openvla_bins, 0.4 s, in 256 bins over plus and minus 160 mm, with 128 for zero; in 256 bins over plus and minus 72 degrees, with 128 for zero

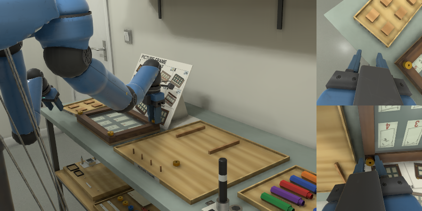R -16 59 1616, 5 95 31, -63 -21 75, 33. L -494 8 1823, 22 60 77, 95 5 -31, 46. Base. Camera 1470, -5 -95 -31

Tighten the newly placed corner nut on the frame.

128 128 128 128 128 128 1 128 128 128 128 128 128 125 128 128 128
